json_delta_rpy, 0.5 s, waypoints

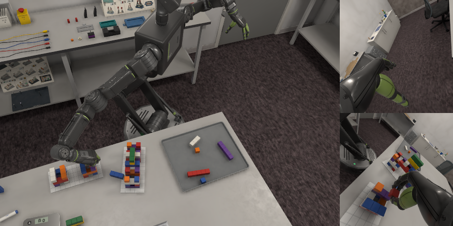R -30 -694 132, 0 0 -100, 70 72 0, 19, tips 14 29 124, 24 63 125, 5 63 125, -10 42 56, -22 42 51. L 366 343 367, 0 0 -100, -100 0 0, 96, tips 15 12 123, 21 -106 124, 4 -106 125, -13 -107 122, -28 -104 102. Base. Camera 542 -1142 1469, -21 55 -81, 90 42 6

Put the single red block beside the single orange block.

{"right": {"position": {"x": 1.9, "y": 2.2, "z": -27.3}, "rotation": {"roll": 0.7, "pitch": 0.9, "yaw": 1.5}, "grip": 0.04, "thumb": {"thumb_x": 3.1, "thumb_y": 30.3, "thumb_z": -11.3}, "index": {"index_x": -2.8, "index_y": -15.0, "index_z": -5.7}, "middle": {"middle_x": 0.0, "middle_y": -15.0, "middle_z": -6.0}, "ring": {"ring_x": -0.1, "ring_y": 0.2, "ring_z": -0.1}, "little": {"little_x": 0.5, "little_y": -0.4, "little_z": 0.3}}, "left": {"position": {"x": 0.3, "y": -0.3, "z": 0.1}}}
